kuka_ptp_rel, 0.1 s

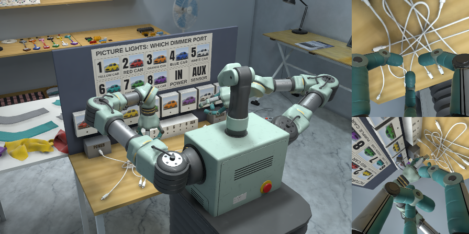R joints 124 75 -110 144 -123 44 93, 433 -180 260, 64 59 -49, -77 49 -41, 35, tips 0 28 103, 21 12 147, -21 12 147. L joints 101 17 -102 89 -110 99 -55, 519 47 97, 0 0 -100, -8 -100 0, 28, tips 0 22 133, 19 -11 133, -19 -11 132. Torso joints 284. Base. Camera -667 623 924, 76 -45 -47, -51 -86 0

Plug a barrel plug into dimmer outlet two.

R: PTP_REL {A1 0.02, A2 0.07, A3 0.00, A4 0.02, A5 0.05, A6 -0.01, A7 -0.07}
L: PTP_REL {A1 -0.18, A2 -2.11, A3 -0.45, A4 -2.72, A5 0.57, A6 -0.19, A7 -4.33}
L: GRIP(28.1)
